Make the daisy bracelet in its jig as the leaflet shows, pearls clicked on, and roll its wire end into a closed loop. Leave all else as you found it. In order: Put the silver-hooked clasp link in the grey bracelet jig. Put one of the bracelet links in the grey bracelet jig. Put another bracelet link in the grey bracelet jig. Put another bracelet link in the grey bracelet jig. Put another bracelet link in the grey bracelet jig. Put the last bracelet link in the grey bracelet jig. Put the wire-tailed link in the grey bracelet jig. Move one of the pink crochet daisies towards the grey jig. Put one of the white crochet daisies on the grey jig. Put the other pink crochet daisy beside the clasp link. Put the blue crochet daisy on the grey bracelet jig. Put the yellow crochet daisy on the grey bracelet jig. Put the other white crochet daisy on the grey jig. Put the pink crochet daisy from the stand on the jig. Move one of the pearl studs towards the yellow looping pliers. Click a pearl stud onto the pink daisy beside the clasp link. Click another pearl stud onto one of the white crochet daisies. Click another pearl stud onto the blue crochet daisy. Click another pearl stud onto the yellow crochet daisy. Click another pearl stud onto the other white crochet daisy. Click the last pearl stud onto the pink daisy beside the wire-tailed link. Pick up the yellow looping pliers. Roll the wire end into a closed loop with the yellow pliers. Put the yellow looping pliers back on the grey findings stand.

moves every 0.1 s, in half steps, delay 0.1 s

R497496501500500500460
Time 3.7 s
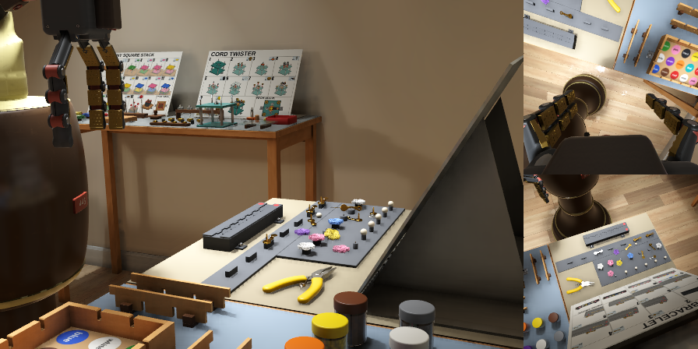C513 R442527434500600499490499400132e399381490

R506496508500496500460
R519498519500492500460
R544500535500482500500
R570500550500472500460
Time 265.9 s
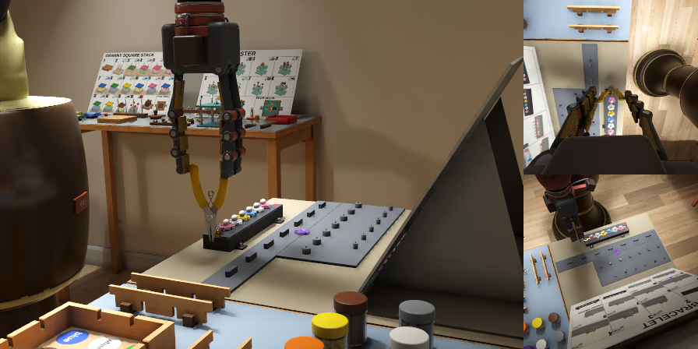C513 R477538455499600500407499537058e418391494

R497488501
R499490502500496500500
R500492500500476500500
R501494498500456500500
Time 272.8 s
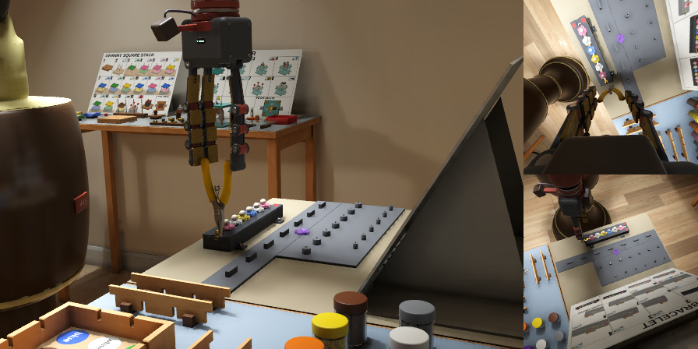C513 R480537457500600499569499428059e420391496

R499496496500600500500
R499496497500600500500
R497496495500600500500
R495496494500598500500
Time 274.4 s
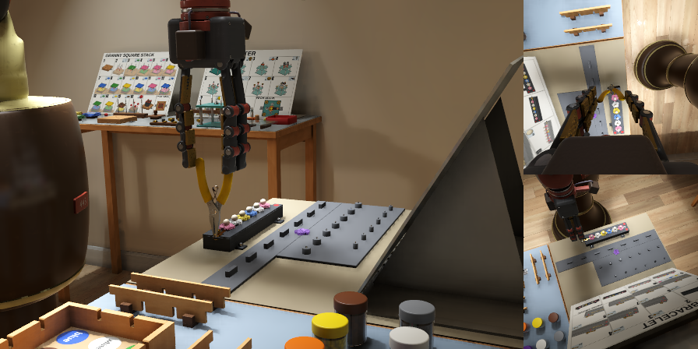C513 R479537455499600501418499557059e418391494

R494496506500598500500
R495496509500594500500
R496496507498574499500
R496496505498546499500
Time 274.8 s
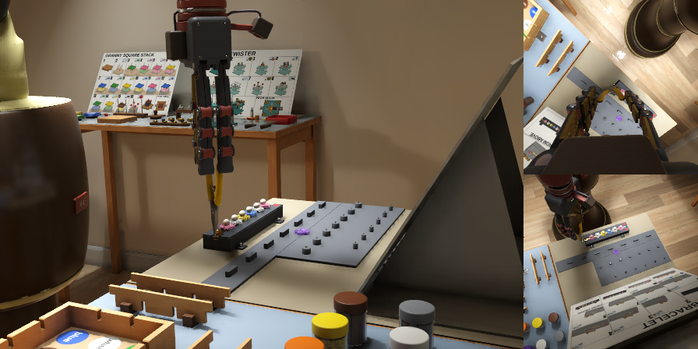C513 R478537456500600501474499597059e418390495

R497496503500522500500
hold
hold
R499496502500480500500
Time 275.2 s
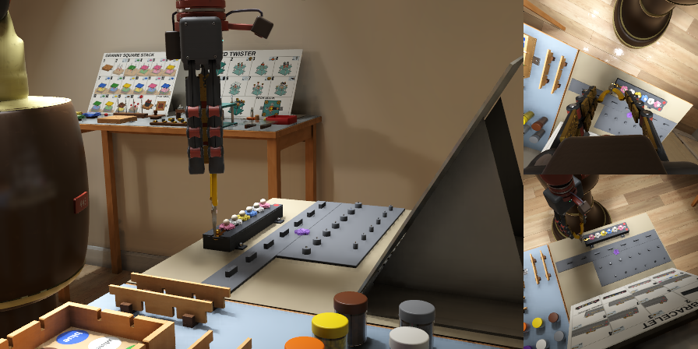C513 R478537456500600501496499600059e417390495

R500496500500460500500
R501496498500436500500
R501498498500418500500
R503498499500410500500
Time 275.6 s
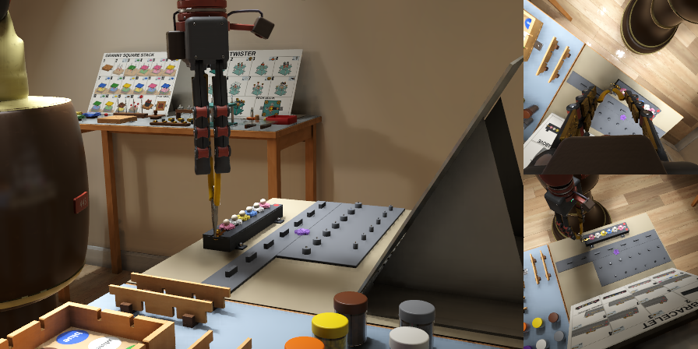C513 R478537456500600501477499597059e418390495

R503496499500408500500
R503496499500408500500
R502496501501408498500
R504496501501408498500
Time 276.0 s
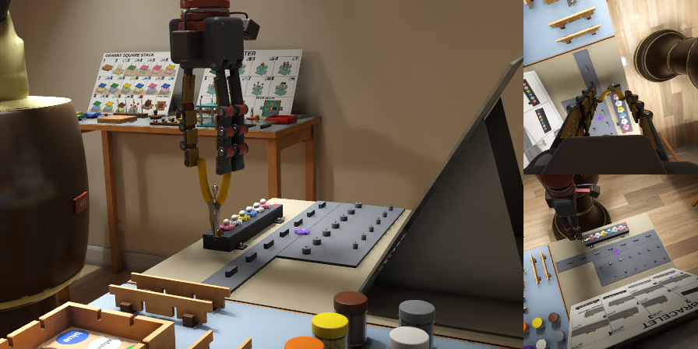C513 R479537456499600501418498557059e418391495

R503496503500408500500
R503496503498408499500
R503498503500408500500
R501496503500408500500
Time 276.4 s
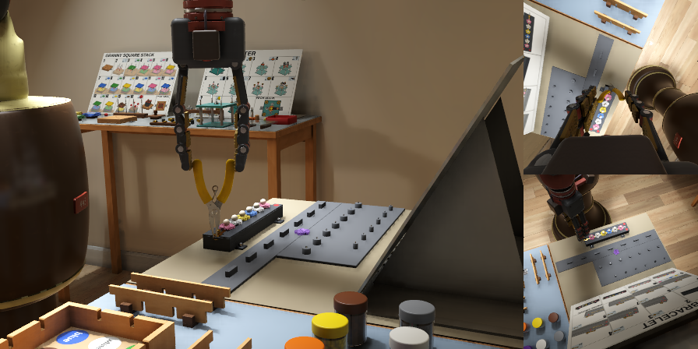C513 R479537456499600500400499495059e419391495

R501496503500412500500
R501496504500432500500
R499496504500458500500
R497496501500480500500
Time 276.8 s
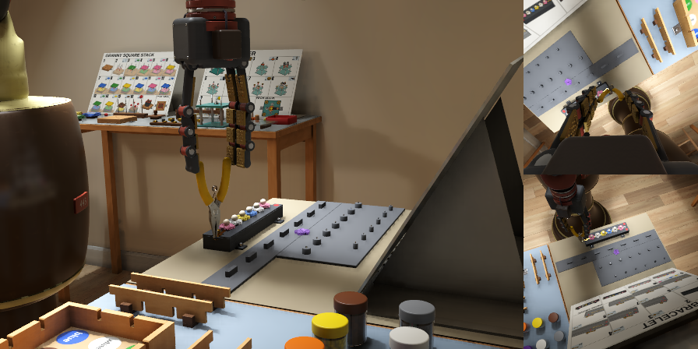C513 R479537456499600500421499439059e419391495

hold
hold
hold
R499498502500496500500
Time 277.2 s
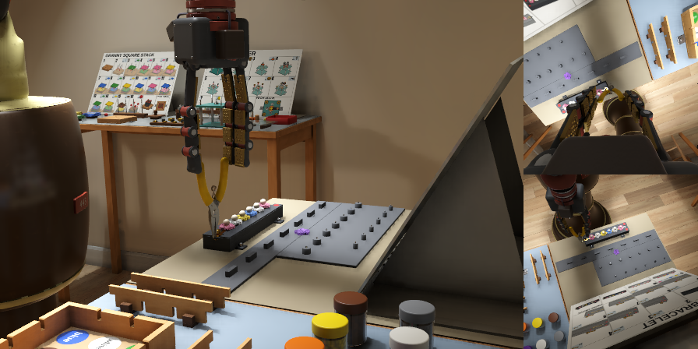C513 R479537456499600500426499432059e419391495

R499498502500492500500
R499500502498492499500
R497502501499494497500
R497502503
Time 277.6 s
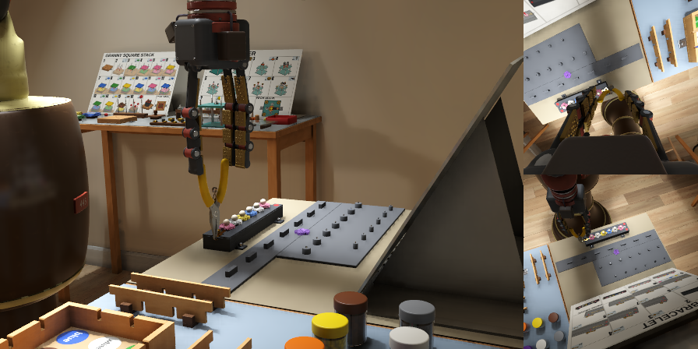C513 R479537455499600499429499429059e420392495

R497502501
hold
hold
hold
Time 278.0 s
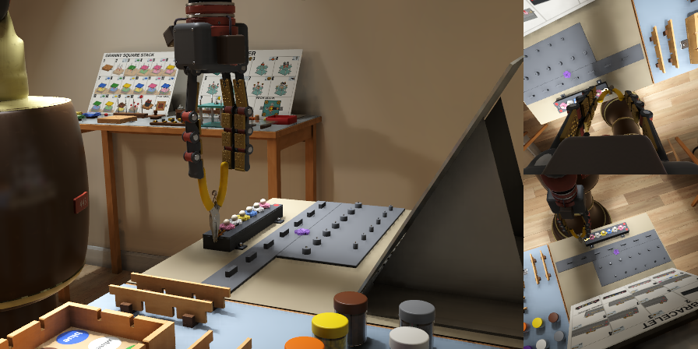C513 R479538455500600499430499428059e420392494

hold
R497496503500500500495
hold
hold
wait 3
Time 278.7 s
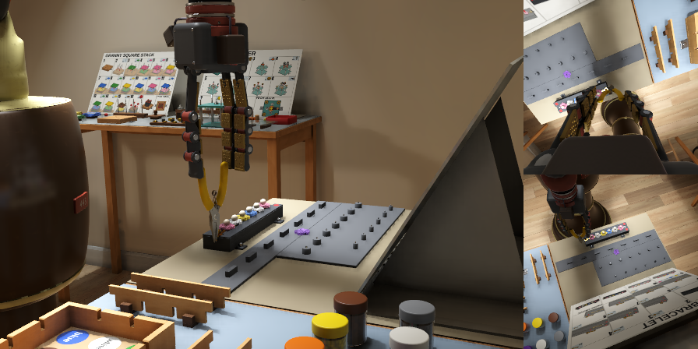C513 R479538455500600499430499428057e420392494

hold
hold
R499496504500486500500
R498496506500460500500
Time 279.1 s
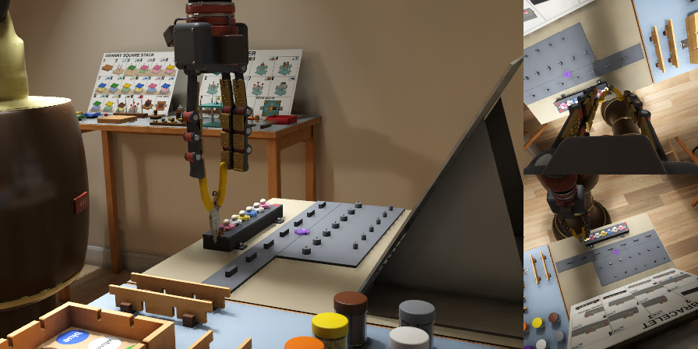C513 R479538455500600499431499428054e420392494

R500496506500434500500
R499496508500414500500
R499496508500412500500
R498496508500418500500
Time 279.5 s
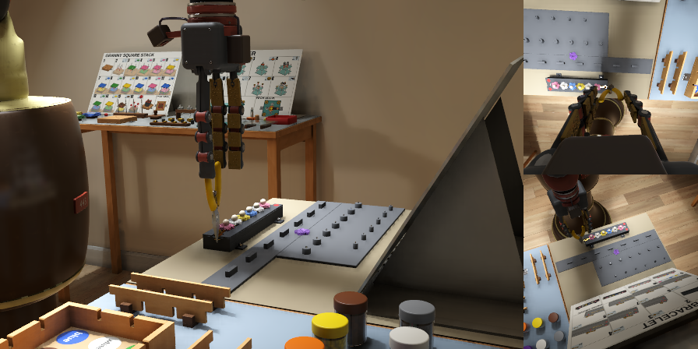C513 R479538456500600499474499404055e420392495

R496496507500426500500
R496496507500430500500
R496498507500430500500
R496498507500430500500
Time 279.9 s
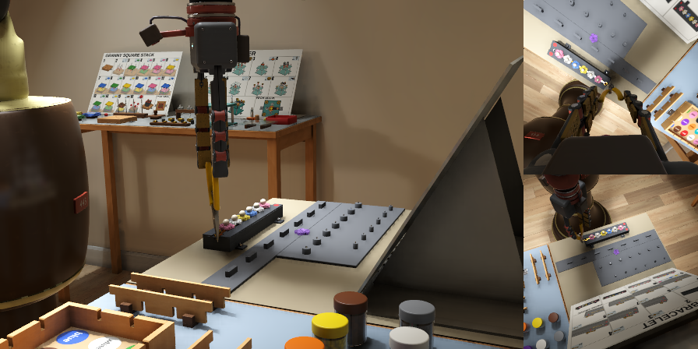C513 R479538456500600499526499403055e420392495

R496498507500430500500
R494496506498430499500
R494496506500430500500
R494496506500430500500
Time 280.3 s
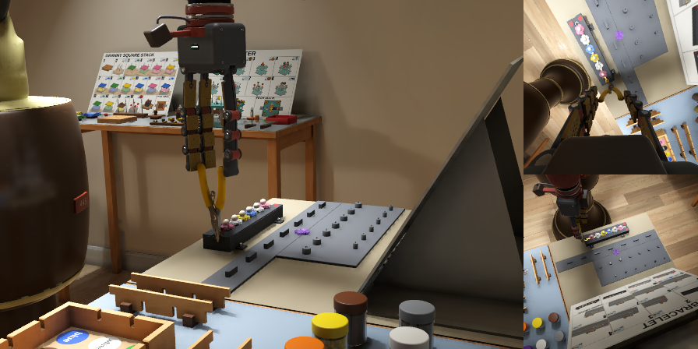C513 R479539457501600499570499428055e420391496

R494496505500430500500
R494496505500428500500
R494496505500428500500
R494496505500430500500
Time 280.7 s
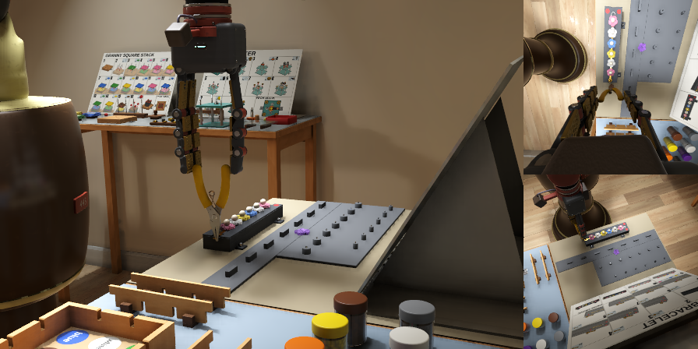C513 R478538457501600500596499472055e419391496

R494496505500430500500
R495496503500430500500
R495496503500430500500
R496496501500430500500
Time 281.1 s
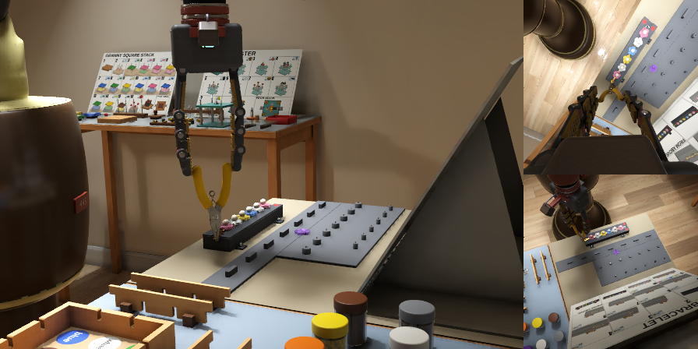C513 R478539458501600500598499522055e419391497

R496496501500438500500
R496496501500450500500
R497496501500476500500
R499496502500506500500
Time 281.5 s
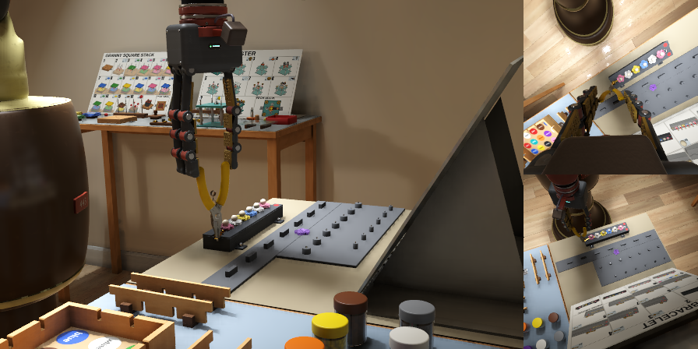C513 R478538458501600501581499559055e418390496

R499496504500520500500
hold
R497496501500504500503
hold
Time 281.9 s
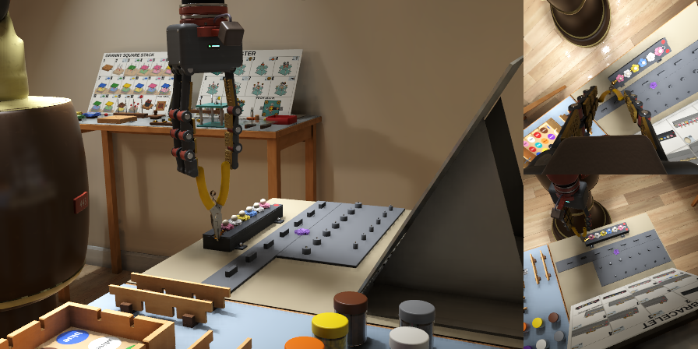C513 R478538458501600501585499552055e418390497

hold
hold
hold
hold
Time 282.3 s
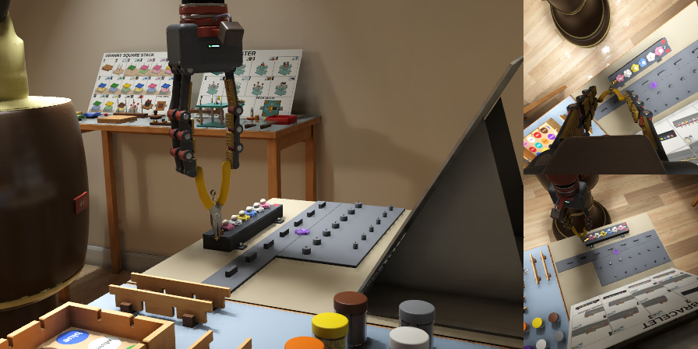C513 R478538458501600501586499552058e418390496

hold
R497494501
R497490501
R499486502
R499484502
hold
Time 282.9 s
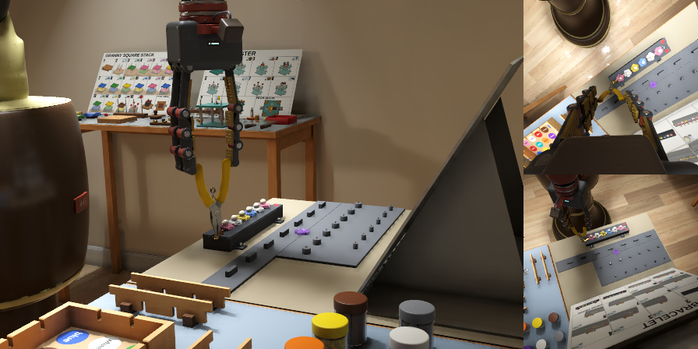C513 R478537458501600501586499552058e418390497

hold
hold
hold
hold
R497498501
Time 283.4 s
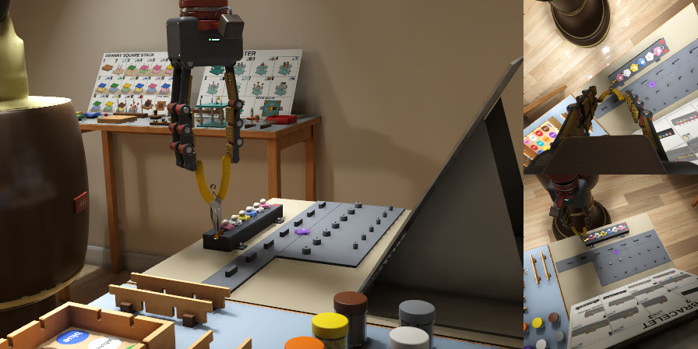C513 R478536458501600501586499552058e417390497

hold
R497498501500504500500
R499496504500520500500
R501496504498540499500
R503496505498566499500
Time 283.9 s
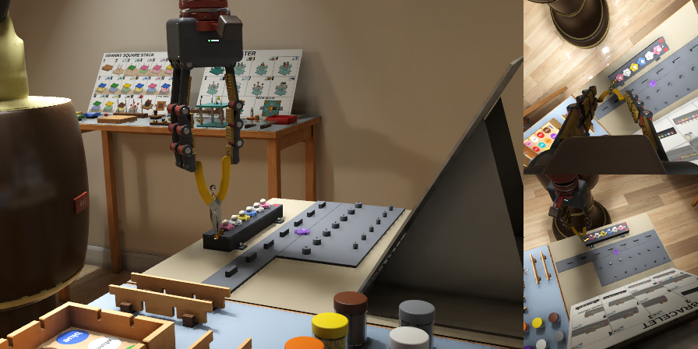C513 R478537458501600501588499547058e418390497

R505496506500584500500
R505496506500594500500
R505496504500596500500
R506496502500598500500
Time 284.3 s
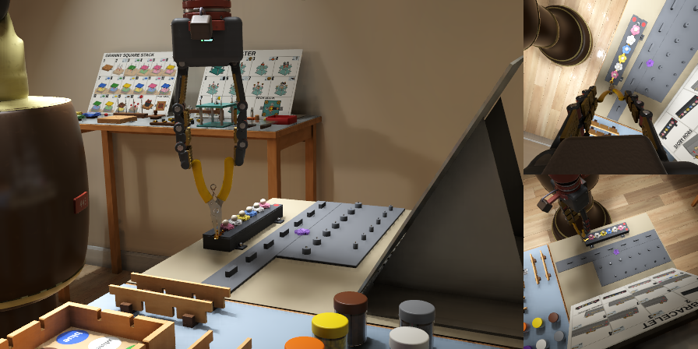C513 R479537458501600500600499494058e418390497

R506496500500598500500
R506496500500596500500
R504498499500596500500
R503498497498596499500
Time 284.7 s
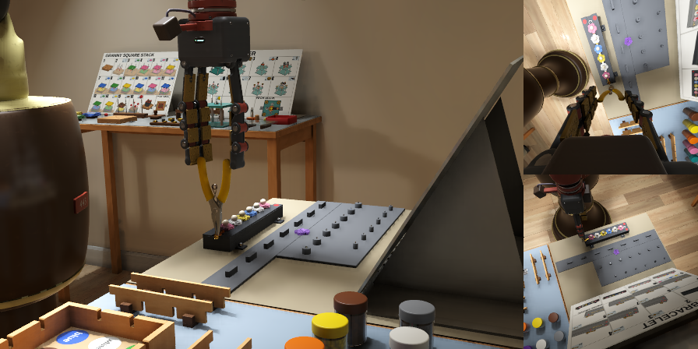C513 R480537458500600500572500431058e419390497

R504496495498596499500
R504496495500596500500
R502496494500596500500
R498496493500596500500
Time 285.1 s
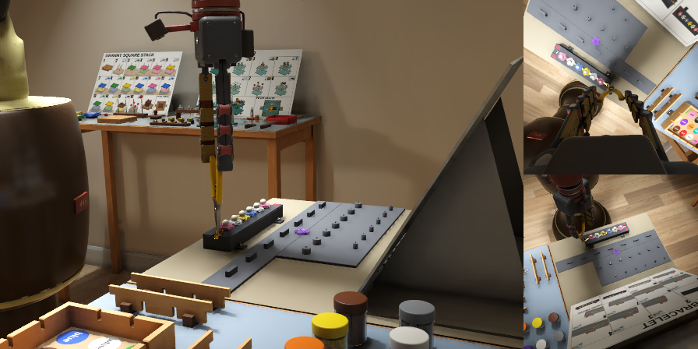C513 R480537458500600499512499401058e420391496

R498496493500598500500
R496496492500598500500
R495498494500596500500
R495496494498596499500
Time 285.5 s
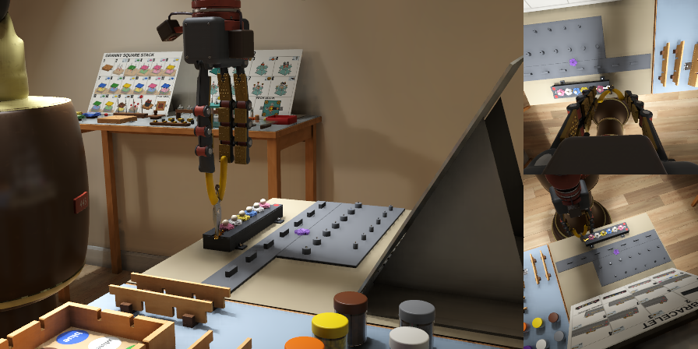C513 R480537457499600500445499417058e420391495

R495496496498596499500
R492496498500596500500
R490496497500596500500
R490496497500596500500
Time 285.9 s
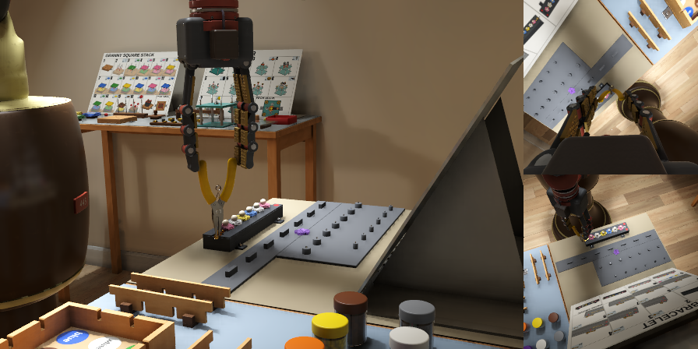C513 R480537456499600500404499471058e420391495

R490496499500592500500
R491498501500572500500
R495496503498546499500
R497496501498520499500
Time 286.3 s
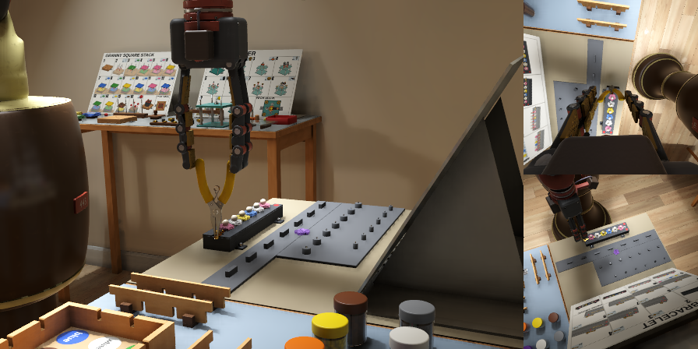C513 R479537456499600501405499533058e419391494

R497496501500506500500
hold
hold
hold
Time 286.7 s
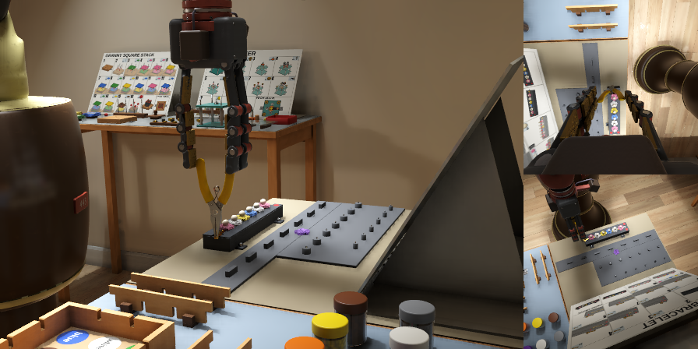C513 R479537456499600500409499542058e419391494

R499496504500482500500
R500496506500464500500
R502496507500454500500
R503496505500454500500
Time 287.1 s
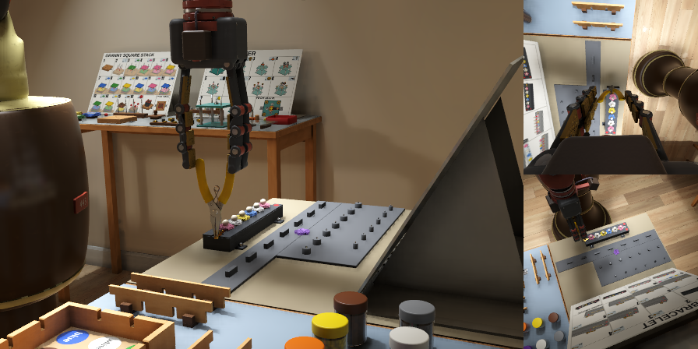C513 R479537456499600501406499534058e419391495

R503496505500456500500
R501496504501456498500
R501496504501456498500
R501496504500456500500
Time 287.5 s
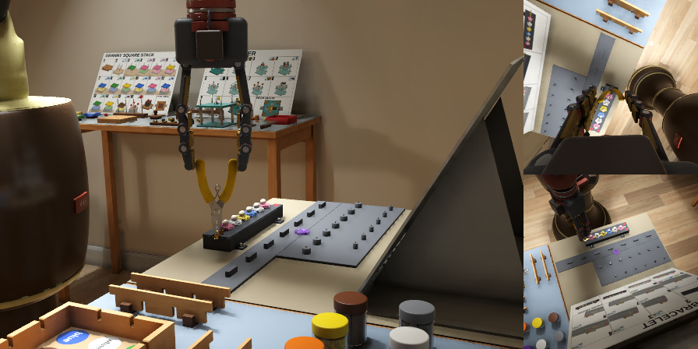C513 R480537457499600500400499502058e419391495

R501496504500454500500
R503496505500456500500
R501498504498464499500
R501498504498474499500
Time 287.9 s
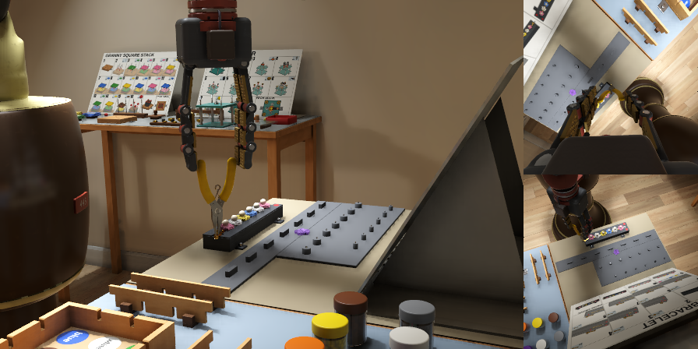C513 R480537457499600500406499466058e420391495

R499500504500486500500
R497500503
R497502501
R499502502
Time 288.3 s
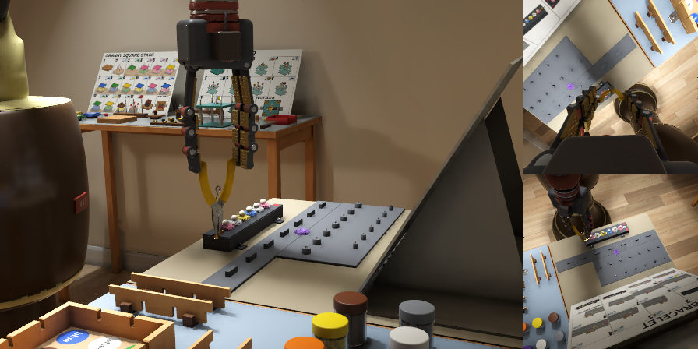C513 R480537457499600500411499455058e420392495

hold
hold
hold
R497496501500502500500
R497498501500502500496
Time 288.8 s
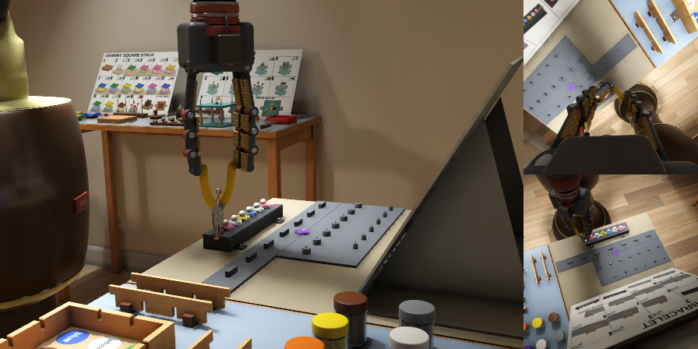C513 R480538457499600500411499455058e421392495

hold
hold
R499496502
hold
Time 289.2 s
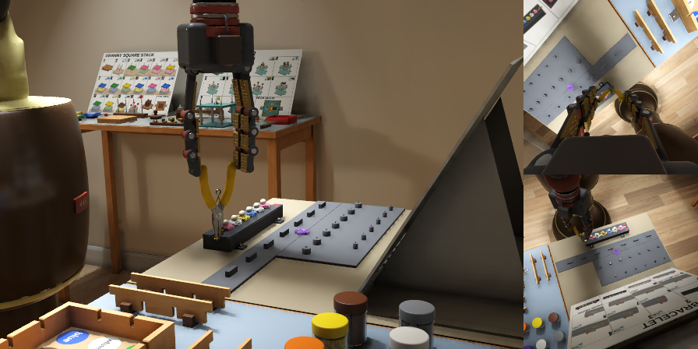C513 R480538457499600500410499456058e421392495

hold
R497496501500496500500
R499496504500476500500
R501496504500450500500
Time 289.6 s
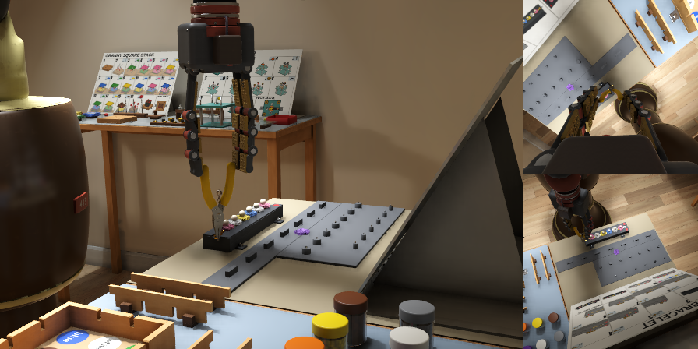C513 R480538457499600500411499455055e421392495

R500496506500426500500
R499496508501414498500
R499496510501428498500
R498496508498454499500
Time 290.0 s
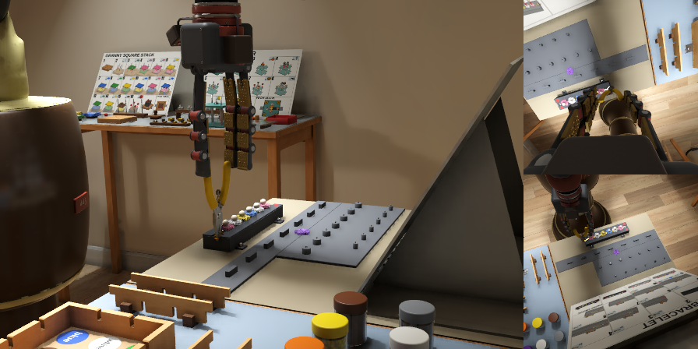C513 R480538458499600500441499419055e421392495

R497496503498490499500
R497496501500516500500
R498496499500518500500
R498498499500508500503
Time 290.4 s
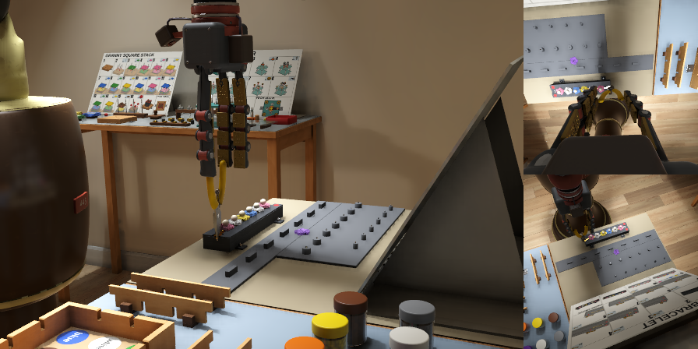C513 R480538458500600499453499412055e421392496

hold
hold
hold
hold
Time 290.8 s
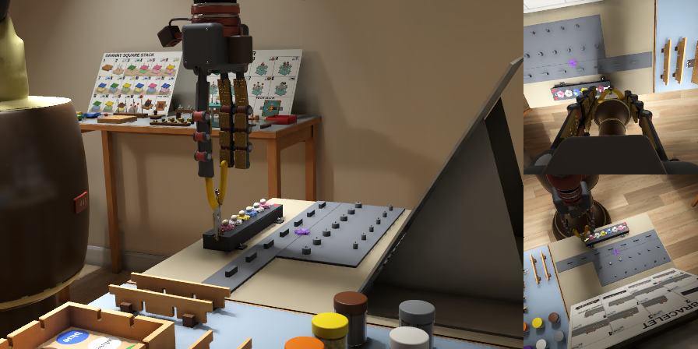C513 R480539458500600499450499414058e421392495

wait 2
R499492502
R499490502
R497486501
R497486503
hold
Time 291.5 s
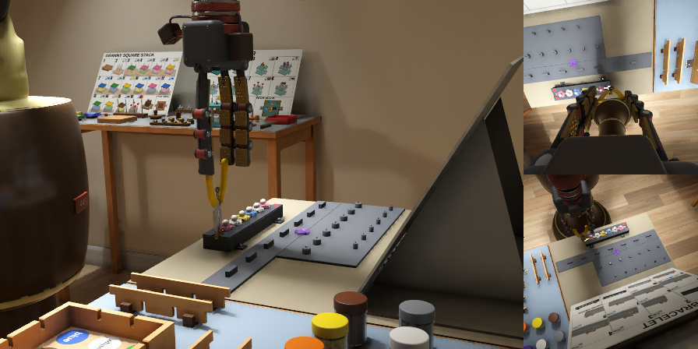C513 R480537458500600499450499414058e420391496

hold
hold
hold
hold
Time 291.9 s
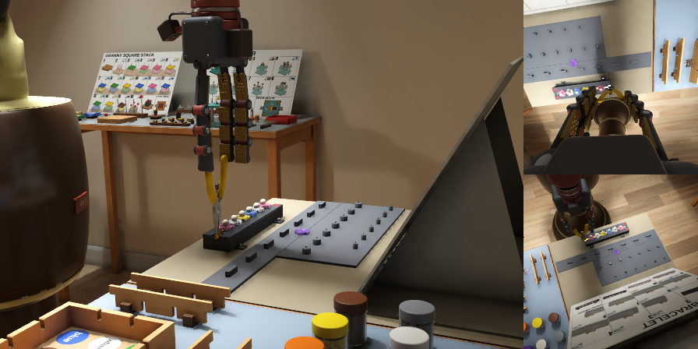C513 R480537458500600499450499414058e420391496

R505494497500512500500
R515494492500524500500
R529492482500544500500
R541490475500560500500
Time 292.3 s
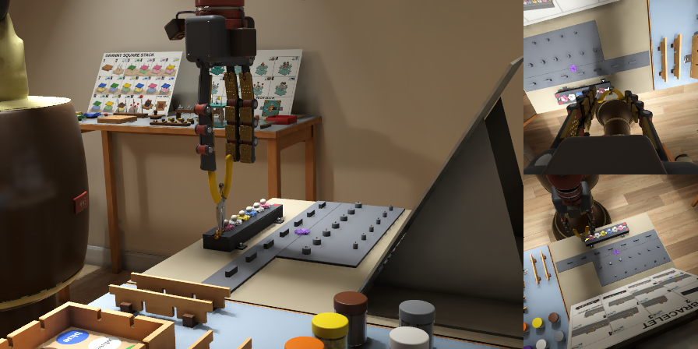C513 R482536457499600499440499420058e421392496

R546492473500568500500
R546496473500568500500
R546496473498568499500
R546494473498570499500
